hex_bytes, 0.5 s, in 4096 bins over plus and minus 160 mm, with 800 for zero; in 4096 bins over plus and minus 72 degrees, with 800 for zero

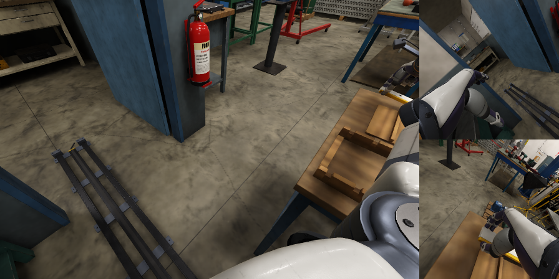R 694 373 628, -8 99 14, 69 -5 72, 33, tips 16 22 124, 24 70 125, 6 70 125, -10 43 56, -22 42 51. L -529 172 89, -19 91 38, 41 42 -81, 96, tips 15 12 123, 21 -106 124, 4 -106 125, -13 -107 122, -28 -104 102. Base. Camera 436, 0 72 69, 100 0 0

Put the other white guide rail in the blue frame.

7FA80777E7FC82B7FED05800800800800800800800800800800800800800800800800800800800800800000800800800800800800800800800800800800800800800800800800
